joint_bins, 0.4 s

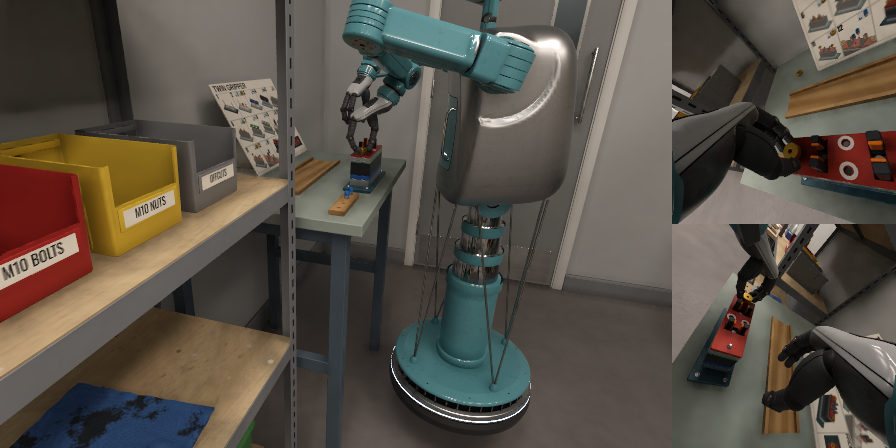R joints 109 62 -100 130 85 -50 16, 411 -151 1016, 0 1 -100, 56 83 1, 52, tips 15 13 125, 24 80 125, 7 80 125. L joints 113 11 -109 130 71 -99 147, 373 61 972, 0 -1 -100, -88 -47 0, 21, tips 15 -28 125, 24 -65 126, 6 -63 126. Torso joints 297. Base. Camera 297 1230 1210, 11 -92 -37, -99 -13 3

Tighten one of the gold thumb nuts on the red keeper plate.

125 127 126 127 125 131 128 140 128 128 128 128 128 128 128 128 128 130 144 117 145 93 154 85 11 128 123 126 128 130 128 128 130 127 133 128 128 128
